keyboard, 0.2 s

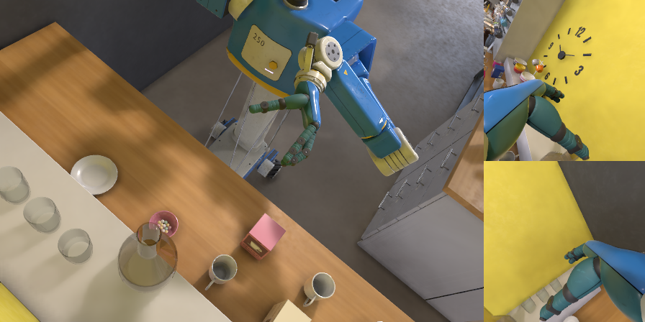R -176 669 824, 12 29 -95, -99 -8 -15, 96, tips 15 -12 123, 21 106 124, 4 106 125. L 187 562 374, -83 17 -52, -54 -4 84, 96, tips 15 12 123, 21 -106 124, 4 -106 125. Camera 1175, 20 86 47, 97 -22 0

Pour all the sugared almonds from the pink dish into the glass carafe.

-
